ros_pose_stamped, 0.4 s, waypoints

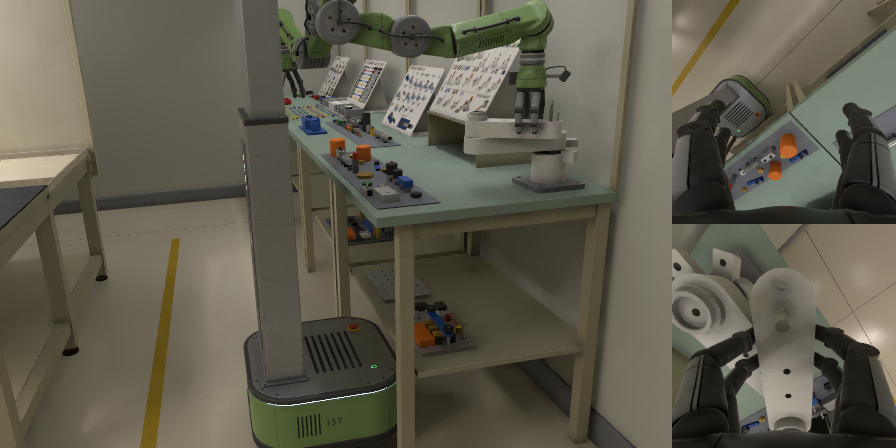R 532 -258 955, 1 -1 -100, -62 -79 0, 50, tips 18 -31 146, 18 35 147, -18 37 146, -18 -31 146. L 22 536 991, 0 0 -100, 68 73 0, 126, tips 18 74 147, 18 -74 147, -18 -74 147, -18 74 147. Base. Camera -246 -1627 1196, 18 93 -30, 98 -21 -4
right_pose: {position: {x: 0.5323, y: -0.2578, z: 0.9547}, orientation: {x: 0.945, y: -0.327, z: 0.005, w: 0.002}}
right_gripper: {position: 0.0498}
right_thumb: {thumb_x: 0.0180, thumb_y: -0.0311, thumb_z: 0.1460}
right_index: {index_x: 0.0184, index_y: 0.0347, index_z: 0.1466}
right_middle: {middle_x: -0.0184, middle_y: 0.0366, middle_z: 0.1464}
right_ring: {ring_x: -0.0184, ring_y: -0.0311, ring_z: 0.1463}
left_pose: {position: {x: 0.0223, y: 0.5365, z: 0.9905}, orientation: {x: 0.368, y: 0.930, z: 0.000, w: 0.001}}
left_gripper: {position: 0.1261}
left_thumb: {thumb_x: 0.0184, thumb_y: 0.0740, thumb_z: 0.1466}
left_index: {index_x: 0.0184, index_y: -0.0741, index_z: 0.1465}
left_middle: {middle_x: -0.0184, middle_y: -0.0741, middle_z: 0.1465}
left_ring: {ring_x: -0.0184, ring_y: 0.0740, ring_z: 0.1466}
base: {forward: 0.0000, left: 0.0000, turn_left: 0.000}

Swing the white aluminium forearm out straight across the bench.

right_pose: {position: {x: 0.5170, y: -0.2013, z: 0.9554}, orientation: {x: 0.830, y: -0.558, z: 0.001, w: 0.002}}
right_gripper: {position: 0.0348}
right_thumb: {thumb_x: 0.0184, thumb_y: -0.0052, thumb_z: 0.1371}
right_index: {index_x: 0.0184, index_y: -0.0053, index_z: 0.1316}
right_middle: {middle_x: -0.0184, middle_y: -0.0044, middle_z: 0.1314}
right_ring: {ring_x: -0.0184, ring_y: 0.0058, ring_z: 0.1323}
left_pose: {position: {x: 0.0217, y: 0.5371, z: 0.9900}, orientation: {x: 0.368, y: 0.930, z: -0.001, w: 0.002}}
